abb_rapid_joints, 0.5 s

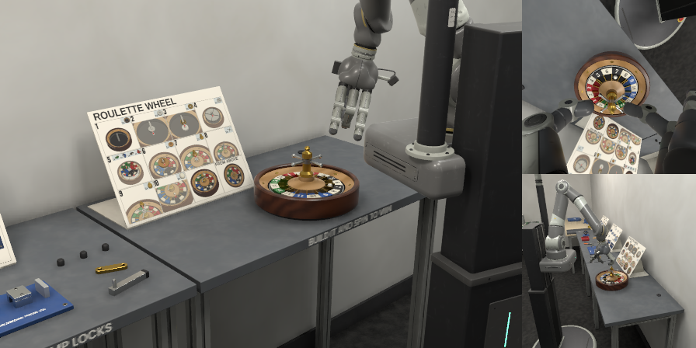R joints -81 23 -87 142 39 51 152, 410 58 215, 11 18 -98, -86 51 0, 45, tips 0 -36 158, 30 125 157, 0 33 160, -30 125 157. Torso joints 872. Base. Camera -1041 952 701, 85 -39 -35, -41 -91 0
MoveAbsJ [-81.1,23.0,-86.6,141.6,39.4,51.3,151.9], vmax, fine, tool0;
g_MoveTo 45.3;
Set_thumb [0.0,-35.5,158.0];
Set_index [30.3,124.5,157.1];
Set_middle [0.0,33.1,160.1];
Set_ring [-30.3,124.9,156.6];
Set_torso [872.4];
Set_base [0.0,0.0,0.0];

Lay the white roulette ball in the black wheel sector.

MoveAbsJ [-91.6,23.0,-109.3,142.7,34.6,50.8,145.3], vmax, fine, tool0;
g_MoveTo 44.9;
Set_thumb [0.0,-35.2,157.4];
Set_index [30.3,124.8,157.4];
Set_middle [0.0,33.4,159.9];
Set_ring [-30.3,124.9,156.7];
